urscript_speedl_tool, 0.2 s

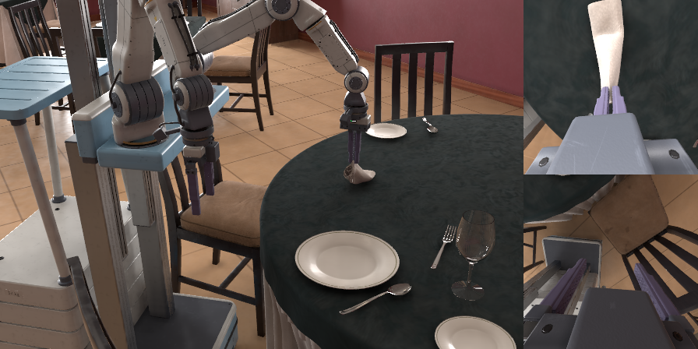R -150 597 1117, 0 100 0, -25 0 -97, 80. L 249 721 1575, 0 100 0, 92 0 -40, 5. Camera 839, -2 44 90, 100 4 0

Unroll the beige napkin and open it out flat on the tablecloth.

speedl(in_tool([0.000, 0.000, 0.000, 0.00, 0.00, 0.00]), a=5) # right
rq_move(0) # right
speedl(in_tool([-0.128, -0.063, 0.020, 0.00, 0.00, 0.70]), a=5) # left
rq_move(246) # left
